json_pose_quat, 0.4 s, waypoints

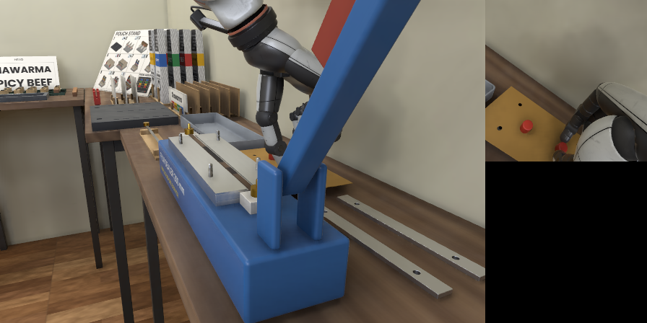R 693 -43 36, 0 0 -100, 100 -2 0, 3, tips 22 50 175, 23 86 176, 9 62 101, -14 58 90, -30 56 82. Base. Camera 411 -507 205, 37 88 -31, 92 -39 0
{"arm": {"position": [0.693, -0.043, 0.036], "rotation": [0.001, 0.713, 0.701, -0.001], "gripper": 0.003, "thumb": [0.022, 0.050, 0.175], "index": [0.023, 0.086, 0.176], "middle": [0.009, 0.062, 0.101], "ring": [-0.014, 0.058, 0.090], "little": [-0.030, 0.056, 0.082]}, "base": [0.000, 0.000, 0.000]}

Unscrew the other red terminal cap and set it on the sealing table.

{"arm": {"position": [0.691, -0.043, 0.050], "gripper": 0.007, "thumb": [0.022, 0.048, 0.176], "index": [0.022, 0.089, 0.177], "middle": [0.009, 0.061, 0.100], "ring": [-0.014, 0.058, 0.088], "little": [-0.030, 0.056, 0.081]}}
